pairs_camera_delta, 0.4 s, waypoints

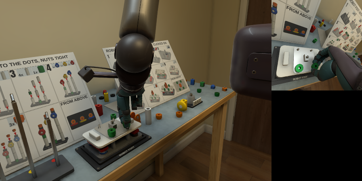R -28 90 533, 5 95 31, -19 -30 94, 13, tips 16 31 124, 24 59 124, 6 59 125, -10 40 58, -21 40 52. Base. Camera 329, -6 -95 -31

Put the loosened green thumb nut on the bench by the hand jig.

position x=-1 y=-1 z=+1 rotation rx=-3.3 ry=-53.8 rz=-17.5 grip=-13 thumb thumb_x=-1 thumb_y=+17 thumb_z=-6 index index_x=-1 index_y=-5 index_z=-2 middle middle_x=+0 middle_y=-6 middle_z=-3 ring ring_x=+0 ring_y=+1 ring_z=-1 little little_x=+0 little_y=+1 little_z=-1 | base forward=+0 left=+0 turn_left=+0.0
